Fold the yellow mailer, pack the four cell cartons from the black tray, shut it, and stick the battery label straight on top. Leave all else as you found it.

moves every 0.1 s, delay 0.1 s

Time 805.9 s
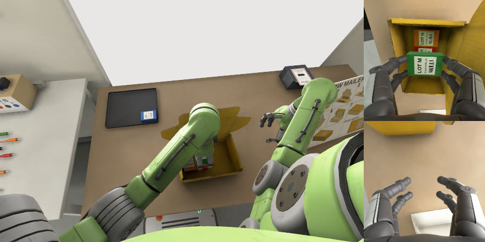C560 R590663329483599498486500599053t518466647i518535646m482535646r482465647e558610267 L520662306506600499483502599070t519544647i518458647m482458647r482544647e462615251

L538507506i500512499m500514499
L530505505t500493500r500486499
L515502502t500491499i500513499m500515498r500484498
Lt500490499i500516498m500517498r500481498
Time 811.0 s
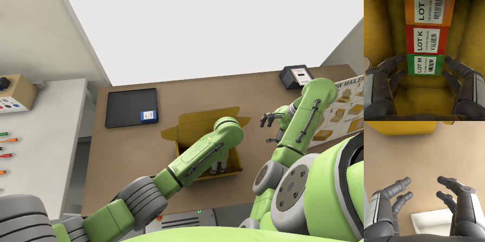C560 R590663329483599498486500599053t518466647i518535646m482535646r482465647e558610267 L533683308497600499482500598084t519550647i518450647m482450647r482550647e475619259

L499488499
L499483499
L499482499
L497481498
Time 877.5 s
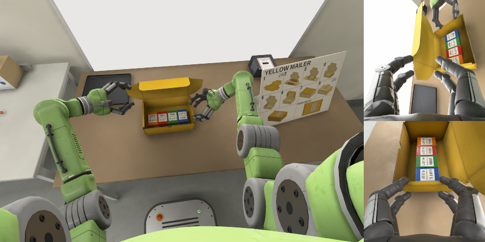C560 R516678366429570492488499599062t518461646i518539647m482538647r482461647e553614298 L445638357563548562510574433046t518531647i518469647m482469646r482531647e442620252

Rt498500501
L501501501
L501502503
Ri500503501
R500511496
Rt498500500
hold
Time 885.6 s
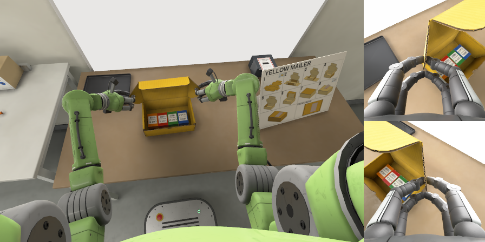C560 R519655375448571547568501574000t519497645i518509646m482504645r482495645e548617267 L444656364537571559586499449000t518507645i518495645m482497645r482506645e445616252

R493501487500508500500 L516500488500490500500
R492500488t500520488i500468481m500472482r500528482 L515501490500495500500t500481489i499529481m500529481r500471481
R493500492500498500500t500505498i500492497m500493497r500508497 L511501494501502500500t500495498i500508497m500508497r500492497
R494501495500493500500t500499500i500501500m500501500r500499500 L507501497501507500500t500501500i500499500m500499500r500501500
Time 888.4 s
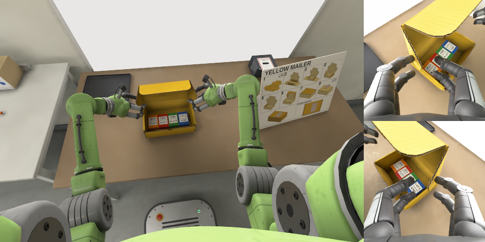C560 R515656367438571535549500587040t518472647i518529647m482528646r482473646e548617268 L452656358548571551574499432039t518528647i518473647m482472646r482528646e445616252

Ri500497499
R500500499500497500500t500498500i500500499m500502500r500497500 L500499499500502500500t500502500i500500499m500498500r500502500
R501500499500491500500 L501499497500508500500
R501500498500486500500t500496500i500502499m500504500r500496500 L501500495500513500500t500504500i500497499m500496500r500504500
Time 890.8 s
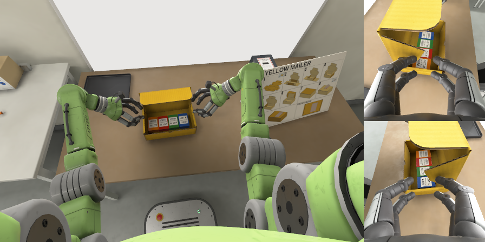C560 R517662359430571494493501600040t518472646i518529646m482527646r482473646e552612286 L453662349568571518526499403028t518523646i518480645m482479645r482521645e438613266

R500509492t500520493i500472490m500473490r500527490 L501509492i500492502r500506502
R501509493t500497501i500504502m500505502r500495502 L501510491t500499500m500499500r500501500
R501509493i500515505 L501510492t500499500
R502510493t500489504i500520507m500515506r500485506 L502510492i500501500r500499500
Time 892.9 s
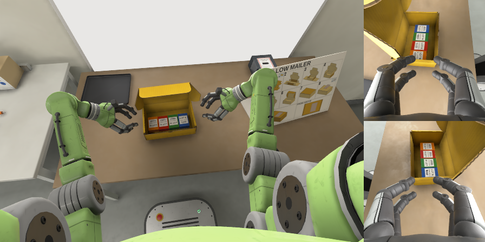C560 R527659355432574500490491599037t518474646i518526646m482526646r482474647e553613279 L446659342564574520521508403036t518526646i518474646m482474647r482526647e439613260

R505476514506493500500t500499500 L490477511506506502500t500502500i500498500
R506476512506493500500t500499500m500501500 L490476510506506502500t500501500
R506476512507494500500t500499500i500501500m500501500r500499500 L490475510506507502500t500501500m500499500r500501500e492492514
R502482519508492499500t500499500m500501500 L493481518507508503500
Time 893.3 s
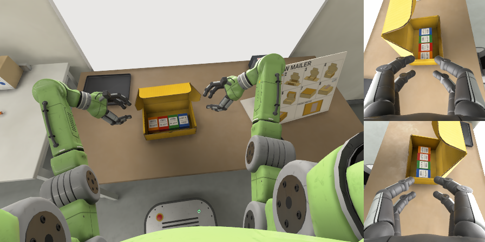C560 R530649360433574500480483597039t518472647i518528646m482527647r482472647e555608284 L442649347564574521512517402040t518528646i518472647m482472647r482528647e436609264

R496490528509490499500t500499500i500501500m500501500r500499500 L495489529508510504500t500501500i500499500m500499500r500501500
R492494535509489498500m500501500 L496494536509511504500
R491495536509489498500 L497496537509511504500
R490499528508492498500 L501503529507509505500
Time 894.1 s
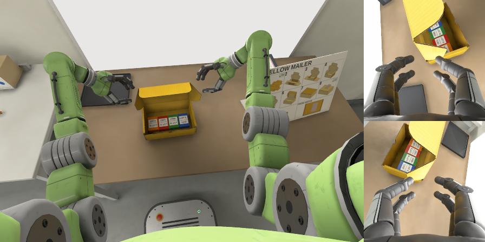C560 R524647380437577498458467584043t518471647i518529646m482529647r482471647e554602304 L442649368560578518485533407042t518530647i518471647m482471647r482529647e431605284

R488512512502497498500
R491508508502498498500
hold
hold
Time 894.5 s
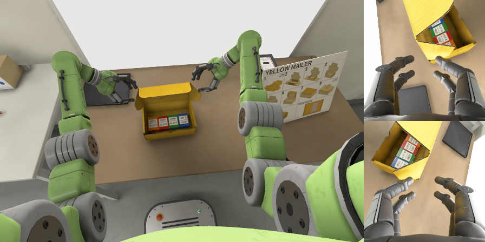C560 R520651384439579498454466582043t518470647i518529646m482529647r482471647e552603308 L444652370559579517482533407042t518530647i518471647m482471647r482529647e432605286

L501499498
hold
hold
R499501494498503501500t500497500i500503500m500503500r500497500 L505499501501501500500t500499500i500501500m500502500r500498500
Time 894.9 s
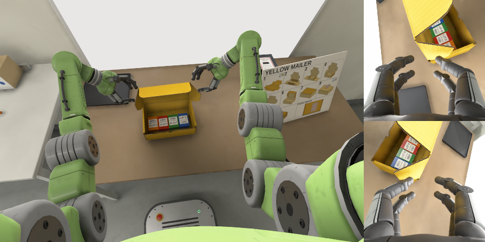C560 R520651385439579499454466582043t518470647i518529646m482529647r482471647e552603308 L444652371559579517482534408042t518530647i518471647m482471647r482529647e432606287

R497501488497505501500 L509499501502502501500t500494499i500508498m500509498r500491498
R495500486498504501500 L511499498t500498500i500501500m500501500r500499500
R492499487 L510499495t500496499i500506499m500506498r500494498
R490500488 L509500495t500501501i500498501m500497501r500503501
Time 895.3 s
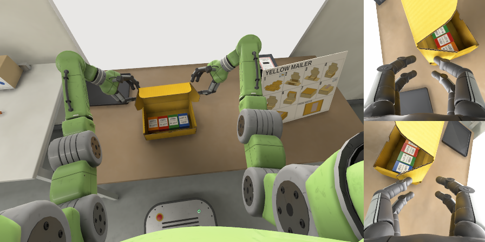C560 R518652380438578500459468585048t518468647i518532646m482532647r482468647e551606303 L448652371558579518480535408035t518526646i518475646m482475646r482525646e434607285

R488501490m500499500r500501500 L509500496501501500500t500499501i500500501m500499501r500501501
R486500491500499500500t500505499i500493499m500493499r500507499 L509499496502502501500t500497500i500503500m500504500r500496500
R487500492501498500500t500511497i500485496m500484496r500516496 L508500496502503501500t500499500i500499500m500500501r500499500
R492500494t500517496i500477494m500477493r500523493 Li500499500m500499500r500501500
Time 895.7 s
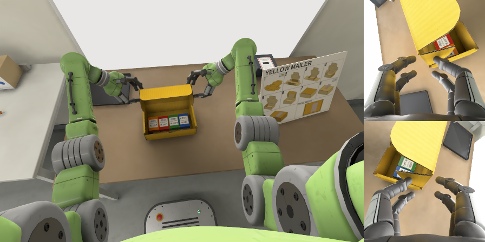C560 R513652376438579499458467584039t518471646i518526645m482525645r482475646e549607299 L451652369558580518477537410032t518524646i518477646m482477647r482523646e436608284

Rt500498501i500505501m500505501r500494501 L503499498
Ri500512503
R500499499t501490503i500515504m500515504r500485504 Lt501500500
Rt501494501i500506501
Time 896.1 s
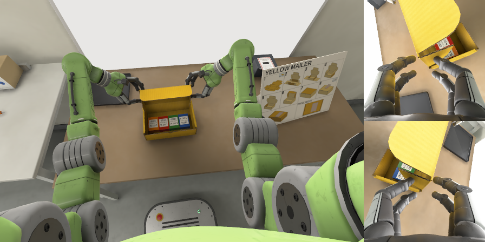C560 R512652376438578499457467584045t518470647i518530647m482528646r482471646e549608299 L452652369558580518477537410035t518526647i518475646m482474647r482525647e436608284

Ri500501500
L500499499t501499500
hold
R500500498501500500500 L501499498501500501500t500498499
R501501493505501501500t500501500 L502500494505500501500
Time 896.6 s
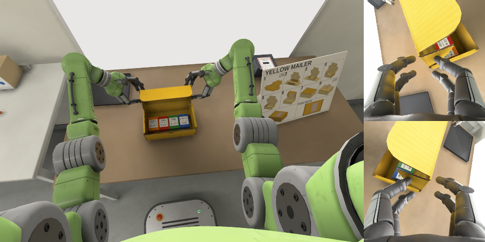C560 R512652376438578499457467584049t519466647i518531647m482530647r482470647e549608299 L452652369558580518477537410036t519527647i518475646m482474647r482525647e436608284

R502503488509501501500t500502500i500499500e501520477 L503501490509501501500i500501500m500502500r500498500e502506491
R502503485511501501500t500504499i500494499m500494499r500506499 L504502487510501502500i500501500m500501500r500499500
R502503485511501502500t500509498i500487497m500487497r500513497 L504502487512501502500t500499500i500500501
R502504485513501503500t500501500i500501500m500501500r500499500 L503504485514501502500i500499500r500501500
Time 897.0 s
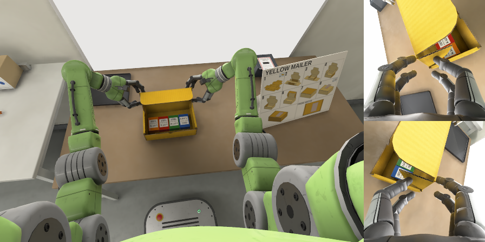C560 R513653371437577511459454579039t519471646i518526646m482525646r482475646e549616288 L453652366556578528474549417033t518525646i518475647m482475647r482524647e439613274

R502506485515500503500t500499501 L502507484515500502500t500499501
R502508484517500503500i500506501 L503508483517500502500
R502509485517500502500 L503509484517500502500
R501506490511500501500t500499500i500501500 L502506489511500501500i500501500
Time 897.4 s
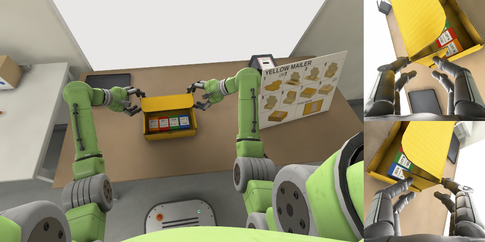C560 R514656366434570529461436566045t518470647i518531647m482530647r482470647e549624272 L454655360553571546472566431034t518524647i518474647m482475647r482525647e443621258

R500502496 Lt501501500
Ri500499500 Li500502500
R500501500500500501500 L500501501500500500500
Lt500501500i500502500
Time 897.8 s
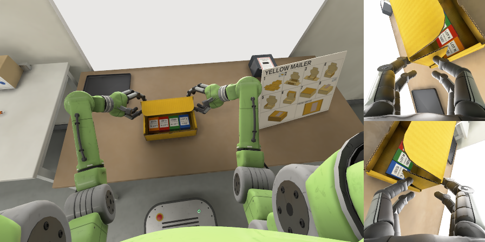C560 R514657365434568531461433564045t518469647i518531647m482530647r482470647e549625270 L454656359553570548471568433034t519525647i518474647m482475647r482525647e443623256

hold
R500500498501500500500 L501500497501500500500i500502500
R501502496504501500500 L503504492508500501500
R503504492507501501500 L505509486515500502500i500502499
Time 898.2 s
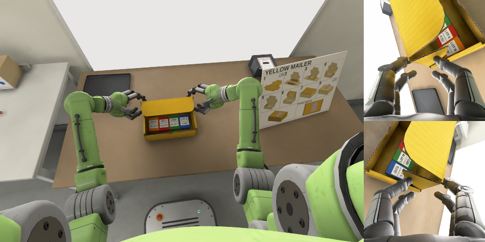C560 R514657365433567532462432563046t518469647i518531647m482530647r482470647e549626269 L454656359553569549471570434035t519525647i518474647m482475647r482525647e443623255

R503505490509501502500 L505512483518500503500i500503499
R503506490511500502500 L504512484518501503500
R503509489514500502500t500502500 L502509490514505506500t500499500
R502511489516500501500 L500506496508508510500
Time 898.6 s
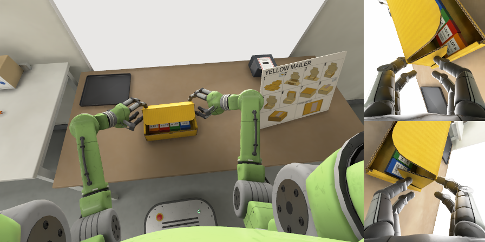C560 R515660362432559543463422550046t518469647i518530647m482530647r482470647e548630259 L455660353551557564465582455036t519526647i518474647m482475647r482525647e448629241

R502509493514496497500t500502500 L499503499505509513500
R502505498510492493500 L499502499504509512500i500504500
R502501500508491490500 L500501499503506508500i500505499
R502501499507491490500
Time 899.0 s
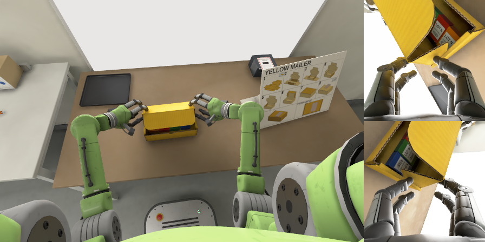C560 R516663360432557547455418535044t518470647i518530647m482530647r482470647e548632254 L455661353550561562449578465035t519525647i518473647m482475647r482525647e448629241

R501500498504494493500
Rt500499500 Li500505499
hold
hold
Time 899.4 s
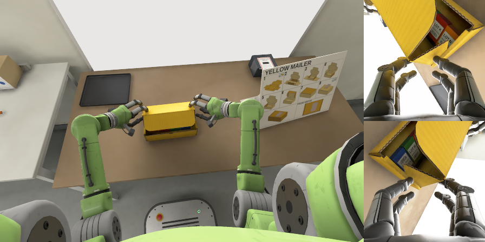C560 R516663360434560545446420527046t518470647i518531647m482530647r482470647e548632255 L455661353549561562447578465033t519525647i518475646m482475647r482525647e448629241

L496495500493497497500i500504500
Ri500498500 L491491500487495494500
Ri500497500 L489488501485493493500i500501500
L490488502484493492500i500498500
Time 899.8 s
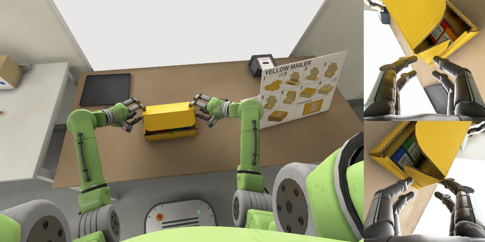C560 R516663360434560545446420528046t518470647i518531647m482530647r482470647e548632255 L452659353550565557454576454030t519525647i518479646m482475647r482525647e447628244

Ri500497499 L490488502484493492500i500497500
L490488501484493493500t500502500i500495500m500498500r500502500
Ri500497499 L497488499485492495500t500503500m500497500
L505487497485492498500
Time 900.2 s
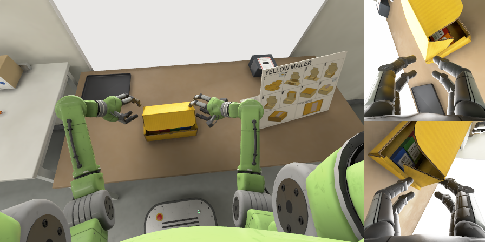C560 R517663359434560545446420528045t518470647i518531646m482530647r482470647e548632255 L448655353552572547468567433035t519526647i518475646m482475647r482526647e444623252

L509485495485492499500t500504500i500496500m500496500r500504500
Ri500497500 L509484495486491499500t500502500i500497500r500503500
L509486495486491499500t500505500i500495500m500495500r500505500
L509486495486491499500t500502500i500497500m500498500r500502500
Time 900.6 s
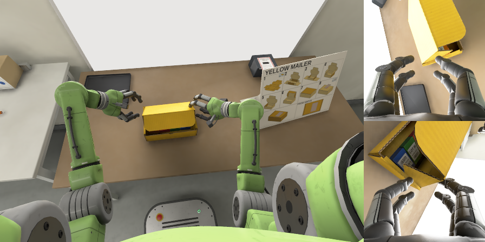C560 R516663359434560545446420528045t518470647i518531647m482530647r482470647e548632255 L452649352548580537479551417043t519530647i518471646m482471647r482530647e443617256

L508485495486492499500t500505500i500494500m500495500r500505500
Ri500496499 L509486495485492499500t500502500i500497500m500497500r500502500
L509486496485491499500t500506500i500494500m500494500r500506500
L510488496486491500500t500502500i500498500m500497500r500503500
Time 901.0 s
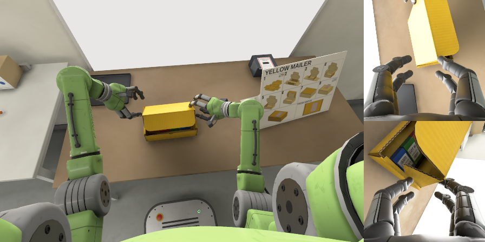C560 R517663359434560545446420528045t518470647i518531646m482530647r482470647e548632255 L456643349545586524493530405053t519535647i518465646m482466647r482534647e444608261

L512495496489492504500t500506500i500494500m500494500r500507500
L515503497490493507500t500502500i500498500m500497500r500503500
Ri500496500 L517506498491493509500t500506500i500493500m500493500r500506500
L518507499492493510500t500502500i500497500m500497500r500502500
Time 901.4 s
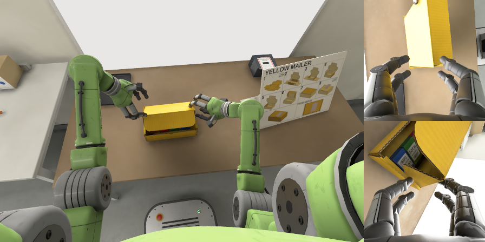C560 R517663359434560545446420528045t518470647i518530646m482530647r482470647e548632255 L460643348537592515501516401061t519539647i518461646m482461647r482539647e446605264

L518508498492493510500t500507500i500493500m500493500r500507500
L518507498491493510500t500502500i500498500m500498500r500503500
L517507498491493510500t500507500i500493500m500494500r500507500
L517508498492494510500i500495500m500495500
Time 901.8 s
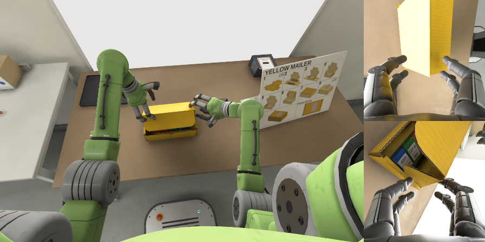C560 R516663359434560545446420528045t518470647i518531647m482530647r482470647e548632255 L467646348521598506510504401072t519544647i518456647m482456647r482544647e450602268

L515510498492496509500
L514512498492499509500
Ri500495499 L513514498492501508500
L512513499492501508500
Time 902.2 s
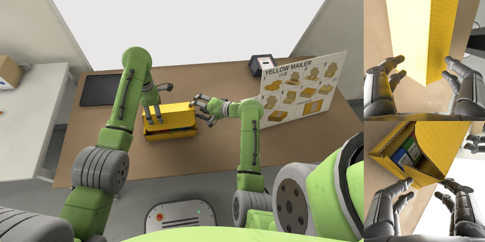C560 R516663359434560545446420528045t518470647i518531647m482530647r482470647e548632255 L473652347507600494515493401082t519549647i518451647m482451647r482549647e455599274

L507508499
hold
L499500498500500500500
hold
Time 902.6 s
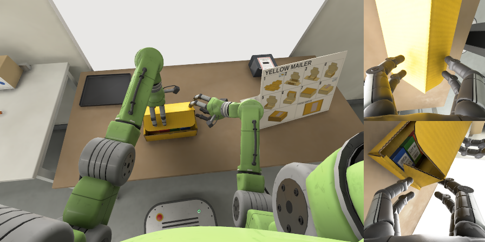C560 R516663359434560545447420528045t518470647i518530647m482530647r482470647e548632254 L476655346502599488514488402082t519549647i518451647m482451647r482549647e458598278

L500499499
L500500499t500496500i500503500m500502500r500498500
L500505498501500500500t500494500i500505500m500504500r500496500
L499510496502500500500i500505500m500505500r500496500
L500511496507500501500i500505500m500505500r500495500
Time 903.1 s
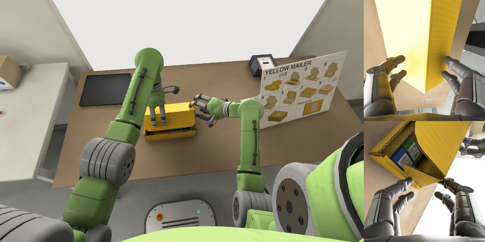C560 R516663359434560545447420528045t518470647i518530647m482530647r482470647e548632255 L476656346502599488514488402076t519546647i518454647m482453647r482547647e458599278

L499509496511500502500t500504500i500505500m500505500r500495500
L500506496512500502500m500505500r500495500
Ri500499500 L500505497512500501500t500493499i500509499m500509499r500491499
L500506498511500501500
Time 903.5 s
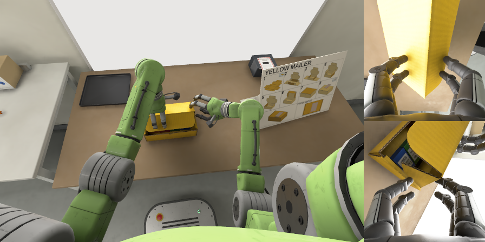C560 R516663359434560545446420528042t518470647i518527646m482530647r482470647e548632255 L476659345500600501515501401072t519547647i518459647m482458647r482542647e457605270

Ri500502500 L500507498510500502500t500491499i500508499m500507499r500493499
Ri500503500 L500507497510500502500r500495500
L499507497510500501500t500498500i500505500m500505500
L499507497510500501500
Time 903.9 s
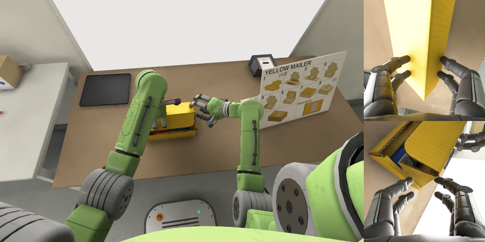C560 R516663359434560545446420528043t518470647i518528646m482530647r482470647e548632255 L476661345497599517515517402058t519538646i518464646m482463646r482537646e456610262

L500507497510500502500i500503500
L500505498m500502500r500497500e498523490
Lt500493500i500508499m500508499r500491499
L499501500501500500500
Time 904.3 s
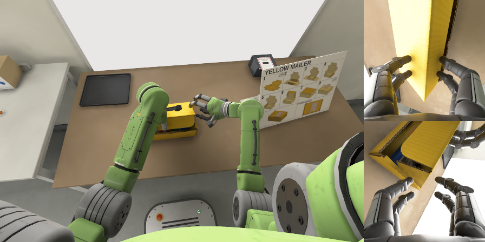C560 R516663360434560545446420527044t518470647i518530646m482530647r482470647e548632255 L476663345496596529514529405056t519538646i518466646m482465646r482536646e455616255

hold
hold
hold
L500506496503500500500
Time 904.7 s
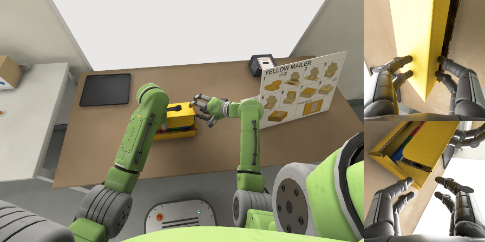C560 R516663359434560545446420528044t518470647i518530646m482530647r482470647e548632255 L475664345496595530514530406049t519533646i518468646m482467646r482532646e455617254

L500511493507500501500t500499500i500504500m500504500r500497500
L501512493507500501500t499500500i500502500m500502500r500499500
L500509494506500501500t500501500i500501500m500501500r500501500
L500508495505500501500t500501500i500500501m500500501r500501500
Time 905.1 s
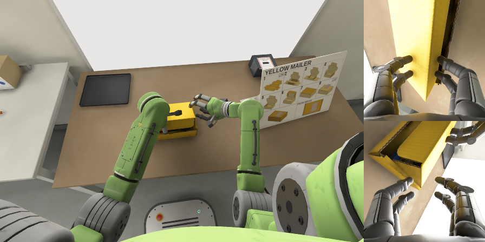C560 R516663359434560545446420527044t518470647i518530646m482530647r482470647e548632255 L476666344495593537514537408049t518533646i518468646m482467646r482532646e453620249

L501508496504500501500t500501500r500501500
Lt500501500i500500501m500499500r500501500e498511495
L500502499501500500500
hold
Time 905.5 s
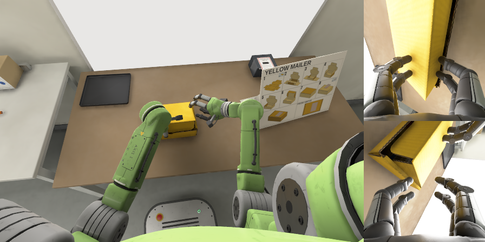C560 R516663360434560545446420527044t518470647i518530646m482530647r482470647e548632255 L476669343493591542513542410053t518536646i518466647m482465647r482535646e452622246

hold
L500500498495500499500
L500499496491500498500i500499500
L500498496488500498500t500501500m500499500r500501500
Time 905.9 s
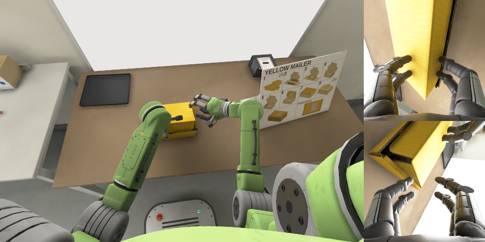C560 R516663360434560545446420527044t518470647i518530646m482530647r482470647e548632255 L476669343494591540514540410055t518536646i518465647m482464646r482535646e453622246

L501499495488500498500
Re500499500 L501503493489500499500t500502500i500501500r500502500e504496515
L501506492489500499500t500503500i500501500m500499500r500503500
L500509493489500499500t500508500i500493500m500494500r500508500
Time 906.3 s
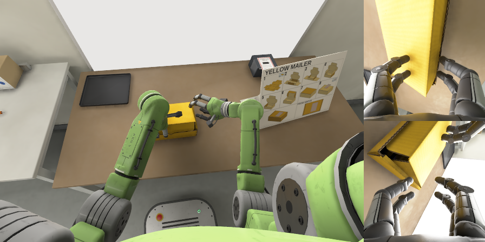C560 R516663359434560545446420528044t518470647i518530646m482530647r482470647e548631255 L476669340496597525514526404060t518537646i518461647m482461647r482536646e454619252

L500510494490500498500t500508500i500491499m500491500r500509500
L500512496491500498500i500492499m500491500
L500513498493500499500i500494499m500495500
L499509499i500499500m500497500
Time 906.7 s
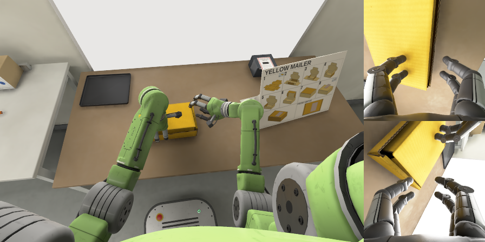C560 R516663360434560545446420527044t518470647i518530646m482530647r482470647e548631255 L477674338499599510515510402077t518546646i518453646m482454646r482545646e455618259

L500503499498500499500i500502500
L500500499
hold
L499501499500500500500
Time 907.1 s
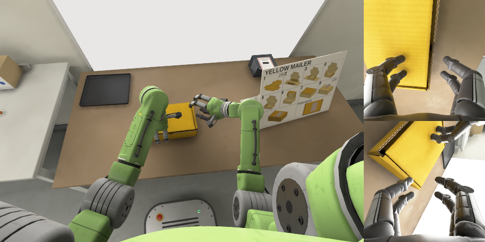C560 R516663359434560545446420527044t518470647i518530646m482530647r482470647e548631255 L477675338499600508515508401077t518546646i518453646m482452646r482546646e456618259

L499502500i500501501m500500501
L499503500
L499503499i500501501m500501501
L500505499
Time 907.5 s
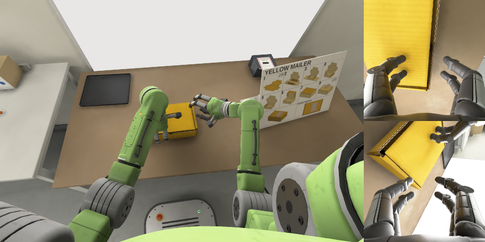C560 R516663360434560545446420527044t518470647i518530646m482530647r482470647e548631255 L477675338499600508515508401076t518546646i518454647m482453647r482546646e455618259

Li500501500
hold
hold
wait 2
Lm500500501
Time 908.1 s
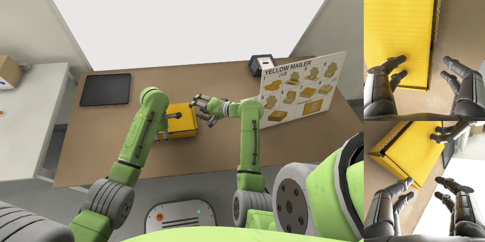C560 R516663360434560545446420527044t518470647i518530646m482530647r482470647e548631255 L477676338499600509515509402075t518546646i518455647m482454647r482546646e456618259

hold
Li500500501m500501500
hold
hold
Li500499500
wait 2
L500502498i500499501m500501501
L500500499
L500498499i500499501m500502501
L500496500
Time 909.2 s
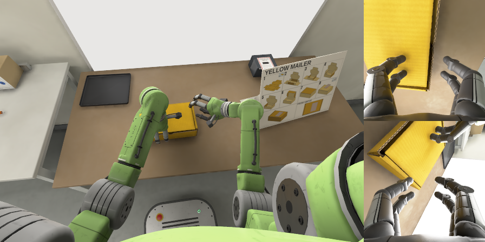C560 R516663360434560545446420527044t518470647i518530646m482530647r482470647e548631255 L477675338499600509515509402076t518546646i518454647m482453647r482546646e456618259

L500494500
L499492500
L499492499i500501499m500500499
L500491499m500499499
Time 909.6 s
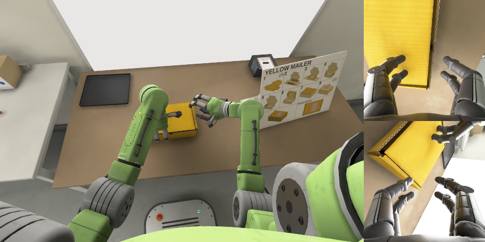C560 R516663359434560545446420528044t518470647i518530646m482530647r482470647e548631255 L476673338499600508515508401077t518546646i518453647m482455647r482546646e456617259

L500491499
L500491499
L500493499
L500497499
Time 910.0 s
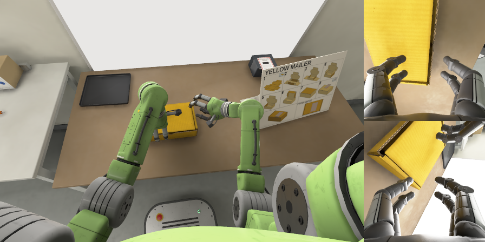C560 R516663359434560545446420527044t518470647i518530646m482530647r482470647e548631255 L477670338499600508515508401076t518546646i518454646m482454646r482546646e456615259

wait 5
L499499499
hold
hold
hold
L489492506506501495500t500498500i500504500m500504500r500496500
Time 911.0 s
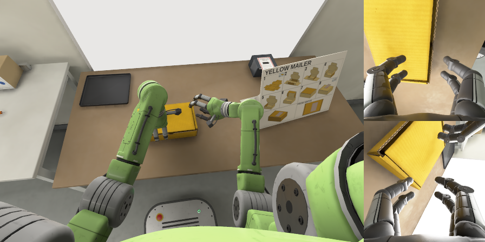C560 R516663359434560545446420527044t518470647i518530646m482530647r482470647e548631255 L477669338499600507515508401076t518546646i518454646m482454646r482546646e456615259

L478484513511503490500t500489499i500516499m500516499r500484499
L473480516514503488500t500495500i500505500m500505500r500496500
L474481516514503488500t500492499i500511499m500511499r500489499
L474482516514503488500t500499501i500498501m500498501r500502501
